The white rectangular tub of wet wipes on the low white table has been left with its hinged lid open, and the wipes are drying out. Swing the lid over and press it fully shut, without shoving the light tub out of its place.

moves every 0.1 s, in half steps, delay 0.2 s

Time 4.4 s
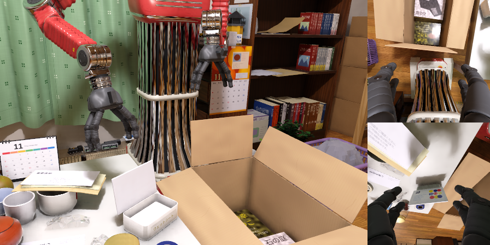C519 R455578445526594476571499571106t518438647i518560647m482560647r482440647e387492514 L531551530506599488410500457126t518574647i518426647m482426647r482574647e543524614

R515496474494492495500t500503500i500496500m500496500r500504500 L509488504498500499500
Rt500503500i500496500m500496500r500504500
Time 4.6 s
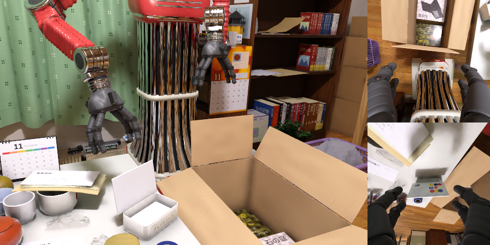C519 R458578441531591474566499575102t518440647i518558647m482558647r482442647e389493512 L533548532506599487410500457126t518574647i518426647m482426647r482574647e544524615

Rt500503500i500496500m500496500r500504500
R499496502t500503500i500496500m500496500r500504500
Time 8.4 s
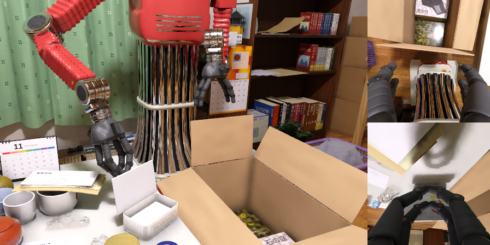C519 R459598440532591473565499576000t518493647i518506647m482506647r482494647e387510508 L533569532506599487410500457126t518574647i518426647m482426647r482574647e545546615

R506500496t500525484i500464474m500463473r500537473
R518504487
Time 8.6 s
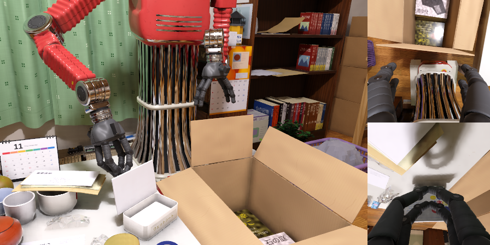C519 R459598440532591473565499576000t518494646i518504646m482505647r482495647e387510508 L533569532506599487410500457126t518574647i518426647m482426647r482574647e545546615

R529504477t500524485m500464474r500536474 L500498500
R536498473
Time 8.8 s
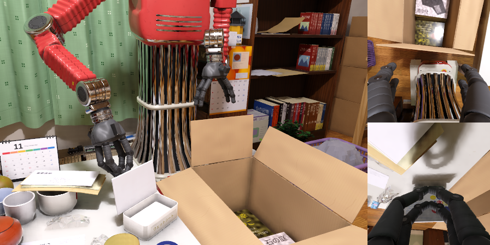C519 R460599439532591473565499576000t518495645i518504646m482505646r482495646e389511507 L533569532507599487410500457126t518574647i518426647m482426647r482574647e545546615

R539490470497500501500
R540490469
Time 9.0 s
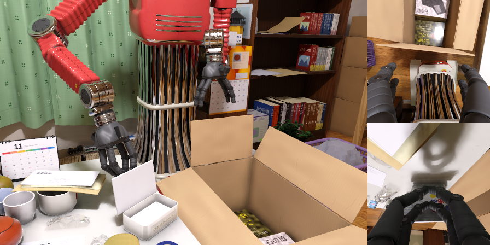C519 R463600437532591474565499576000t518495645i518504646m482505646r482495646e391512506 L533569532507599487410500457126t518574647i518426647m482426647r482574647e545546615

R542496470
R541502467
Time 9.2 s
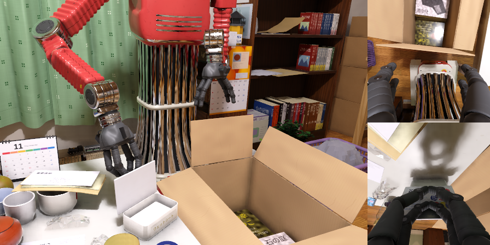C519 R467599434532591473565500576000t518495645i518504646m482505646r482495646e395514504 L533569532507599487410500457126t518574647i518426647m482426647r482574647e545546615

R540508469500500500500
R538514470
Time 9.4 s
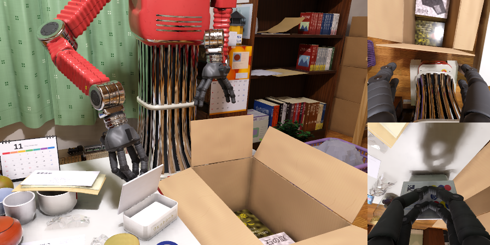C519 R473599429532591473565500576000t518495645i518504646m482505646r482495646e402516501 L533569532507599487410500457126t518574647i518426647m482426647r482574647e545546615

R539516470
R538514470
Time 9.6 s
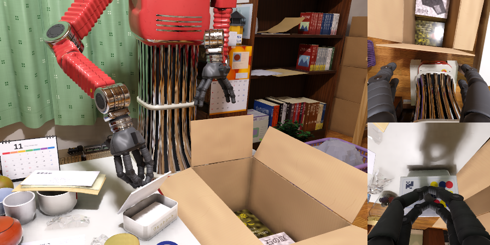C519 R477601426532591473565500576000t518495645i518504646m482505646r482495646e408517499 L533569532507599487410500457126t518574647i518426647m482426647r482574647e545546615

R538510470
R537510471
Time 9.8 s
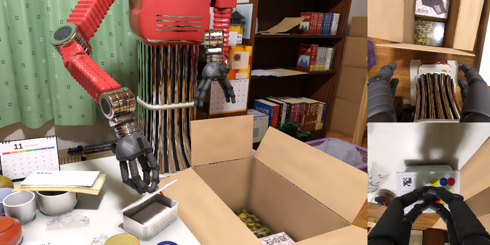C519 R481603423532591473565499576000t518495645i518504646m482505646r482495646e415518497 L533569532507599487410500457126t518574647i518426647m482426647r482574647e545546615

R532510476
R524512483
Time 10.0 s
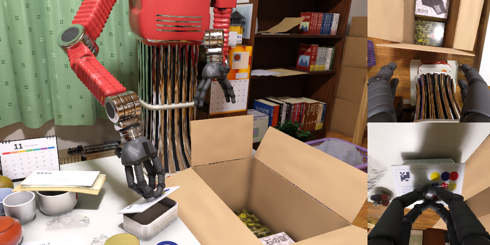C519 R485604420532591473565499576000t518495645i518504646m482505646r482495646e421518496 L533569532507599487410500457126t518574647i518426647m482426647r482574647e545546615

R517514488
R511514492
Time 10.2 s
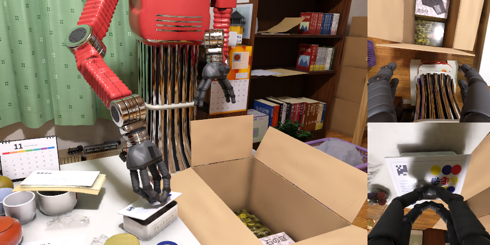C519 R487605418532591473565500576000t518495645i518504646m482505646r482495646e424518495 L533569532506599487410500457126t518574647i518426647m482426647r482574647e545546615

R507512495
R504510497
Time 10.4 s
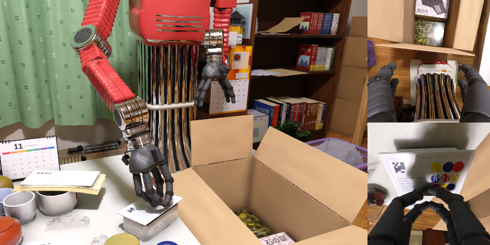C519 R489608417532591473565500576000t518495645i518504646m482505646r482495646e431518494 L533569532506599487410500457126t518574647i518426647m482426647r482574647e545546615

R503508499i500465475
hold
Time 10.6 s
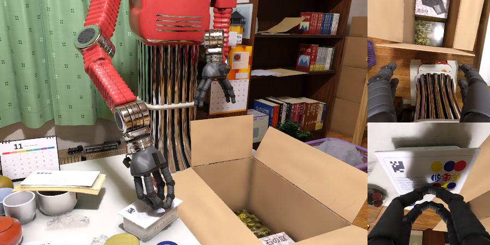C519 R489609416532591473565500576000t518495645i518504646m482505646r482495646e433518494 L533569532507599487410500457126t518574647i518426647m482426647r482574647e545546615

R499508502
hold
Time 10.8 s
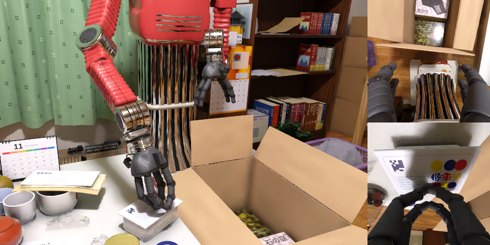C519 R490609416532591473565500576000t518495645i518504646m482505646r482495646e433518494 L533569532506599487410500457126t518574647i518426647m482426647r482574647e545546615

hold
R499486502t500519490i500470481m500469480r500531480
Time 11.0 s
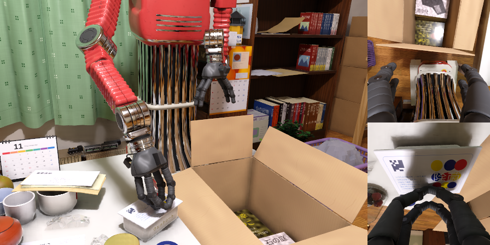C519 R490609416532591473565500576000t518495645i518504646m482505646r482495646e433518494 L533569532506599487410500457126t518574647i518426647m482426647r482574647e545546615

R496462504t500488505i500502502m500501501r500499501
R487430509t500451507i500550507m500548506r500452506
